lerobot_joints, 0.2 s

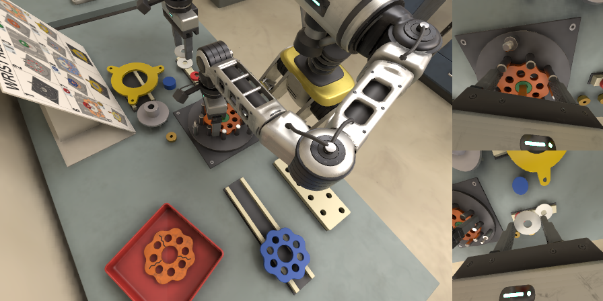R joints 100 47 -97 120 -83 87 -115, 372 -158 116, 0 0 -100, 12 -99 0, 53. L joints 81 26 -91 109 -99 88 -109, 375 51 36, 0 0 -100, -23 -97 0, 91. Torso joints 366. Base. Camera 547 384 566, -27 -37 -89, -89 45 8
{"right_j1.pos": 100.3, "right_j2.pos": 47.0, "right_j3.pos": -96.6, "right_j4.pos": 119.7, "right_j5.pos": -83.5, "right_j6.pos": 87.3, "right_j7.pos": -114.8, "right_grip.pos": 48, "left_j1.pos": 81.2, "left_j2.pos": 25.8, "left_j3.pos": -90.9, "left_j4.pos": 109.2, "left_j5.pos": -99.0, "left_j6.pos": 88.4, "left_j7.pos": -109.5, "left_grip.pos": 83, "t1.pos": 365.5, "forward.pos": 0.0, "left.pos": 0.0, "turn_left.pos": 0.0}

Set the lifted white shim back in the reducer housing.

{"right_j1.pos": 100.3, "right_j2.pos": 47.0, "right_j3.pos": -96.6, "right_j4.pos": 119.8, "right_j5.pos": -83.5, "right_j6.pos": 87.3, "right_j7.pos": -114.8, "right_grip.pos": 39, "left_j1.pos": 81.2, "left_j2.pos": 25.8, "left_j3.pos": -90.9, "left_j4.pos": 109.2, "left_j5.pos": -99.0, "left_j6.pos": 88.4, "left_j7.pos": -109.5, "left_grip.pos": 97, "t1.pos": 365.6, "forward.pos": -0.1, "left.pos": 0.0, "turn_left.pos": 0.0}
